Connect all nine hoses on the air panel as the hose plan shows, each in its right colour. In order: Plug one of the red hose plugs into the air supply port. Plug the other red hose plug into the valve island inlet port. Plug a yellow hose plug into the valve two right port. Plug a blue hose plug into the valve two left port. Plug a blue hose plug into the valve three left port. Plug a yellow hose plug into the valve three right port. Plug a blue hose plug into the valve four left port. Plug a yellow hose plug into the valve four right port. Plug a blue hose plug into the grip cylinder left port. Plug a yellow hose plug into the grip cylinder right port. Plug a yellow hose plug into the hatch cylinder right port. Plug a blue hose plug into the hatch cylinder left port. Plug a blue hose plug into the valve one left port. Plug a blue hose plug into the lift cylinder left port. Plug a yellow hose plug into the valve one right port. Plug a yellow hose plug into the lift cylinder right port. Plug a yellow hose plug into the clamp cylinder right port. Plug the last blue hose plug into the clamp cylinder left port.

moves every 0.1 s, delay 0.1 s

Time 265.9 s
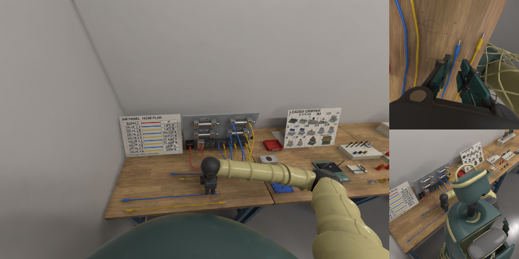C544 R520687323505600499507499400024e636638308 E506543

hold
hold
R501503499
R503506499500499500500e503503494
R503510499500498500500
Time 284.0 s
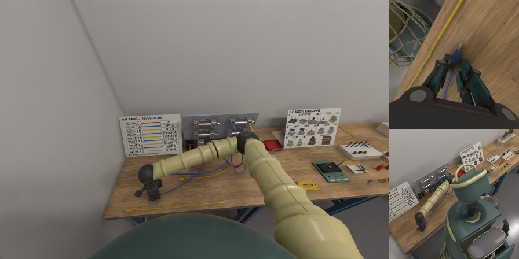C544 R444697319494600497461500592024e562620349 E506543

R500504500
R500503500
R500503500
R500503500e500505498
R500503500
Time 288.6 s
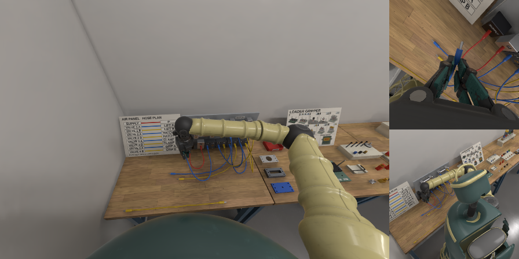C544 R487655360496600508590500544012e608603342 E506543

R528504521500518500500e520502490
R530505524501517500500
R529506526501516500500e518503489
R522504528501513499500
R513504527501510499500e503501498
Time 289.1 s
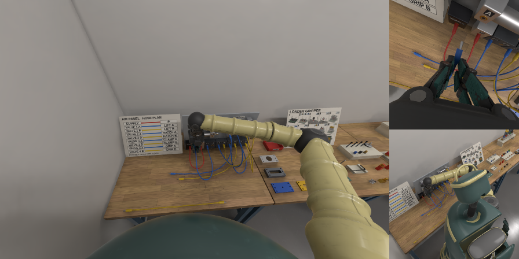C544 R503657373498600510599501513012e619604336 E506543

R504502522
R499501516
R498500510501500500500
R499500504
hold
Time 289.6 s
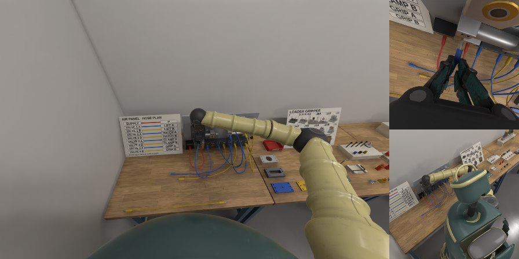C544 R505658382499599511600500507012e618603336 E506543

hold
hold
R499500500
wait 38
R499500501
R498500503
R498500504
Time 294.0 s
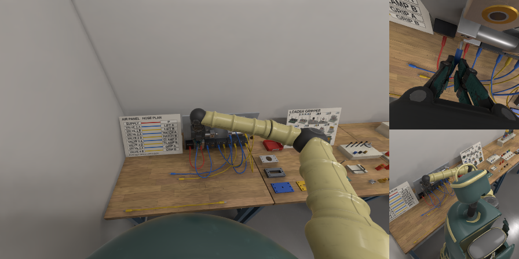C544 R504658382499599511600500507012e618603336 E506543

R499500503
R499500502
R500500502e499504499
R500499502
R499500502
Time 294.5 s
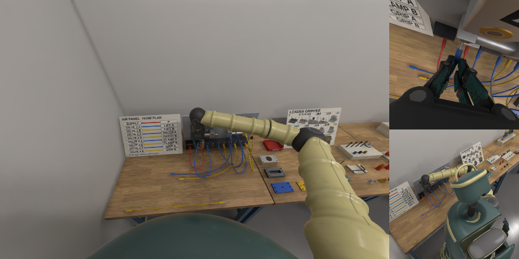C544 R504659384499599511600500507012e617604337 E506543

R499500502
R499500502
R499500503
R499500503
hold
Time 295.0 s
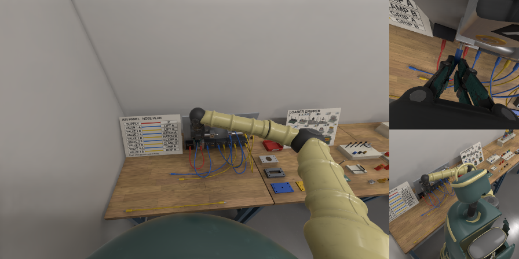C544 R504659385500599511600500507012e617605337 E506543

hold
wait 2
R499500503
hold
R499500504
hold
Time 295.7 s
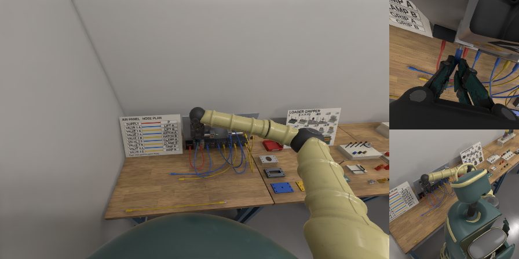C544 R504659386500599511600500507012e616604337 E506543

R500500503
R499501503
R499501504
R499501504
R499501505
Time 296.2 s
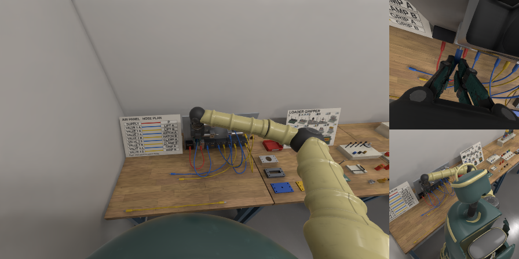C544 R504659387500599511600500507012e616604338 E506543

R499501505
R500501506
R500501506
R500501507
R499501508
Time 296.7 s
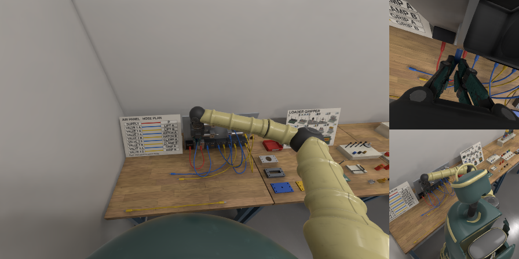C544 R504659387499599510600500507012e616604338 E506543

R499501507
R499501506
hold
hold
R500501502
R500501499e503504498
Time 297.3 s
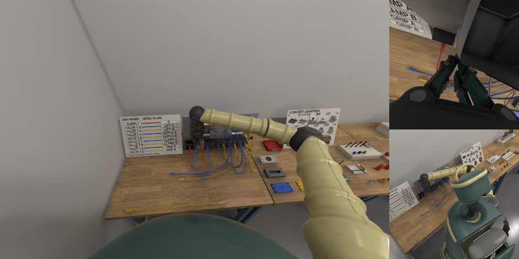C544 R503659388500599510600500507012e615604338 E506543

R500501497
R500501496
hold
hold
R500501496499500500500
hold
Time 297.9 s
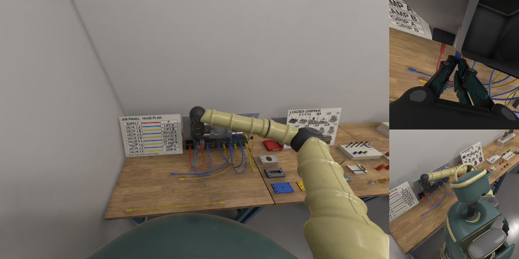C544 R504659387499599512600500507012e616604337 E506543

hold
R500501498499500500514
R500501499499500500512
R500501500
hold
R500498500
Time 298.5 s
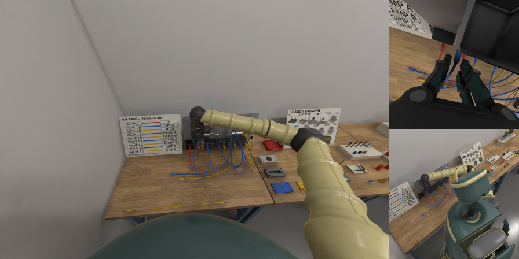C544 R504659388499599511600500507024e616604337 E506543

R500496498
R500491497
R500486495e501495500
R500480493
R500479491
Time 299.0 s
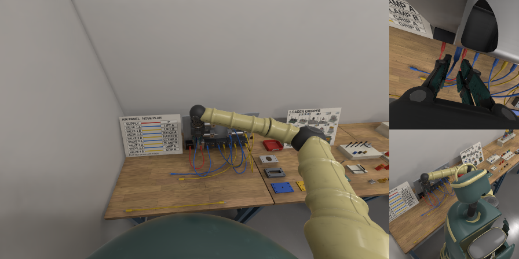C544 R504655386499599511600500507024e617603337 E506543

R500486494
R500495498
hold
hold
R502500490499504500500e503505498
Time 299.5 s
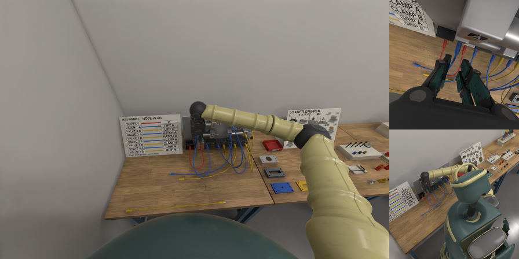C544 R504650384499599511600500507024e618599337 E506543

R505500480499507500500
R508500472499510500500e511506493
R509500467499513500500
R510503463498515500500e514507490
R511502462497516500500
